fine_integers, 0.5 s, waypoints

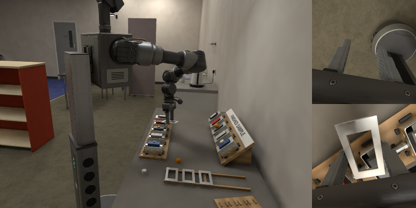R 402 -160 123, -1 -14 -99, -86 -50 8, 57. L 357 467 205, 0 0 -100, 2 -100 0, 45. Base. Camera -358 -1184 619, 51 81 -29, 85 -53 2
40232,-16027,12285,26156,-14936,908,5682,35702,46712,20534,-31405,-245,24,4502,0,0,0

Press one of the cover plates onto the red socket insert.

41332,-4368,12513,27664,-10888,795,4604,35690,46700,20538,-31424,-249,21,4502,1,-1,-1
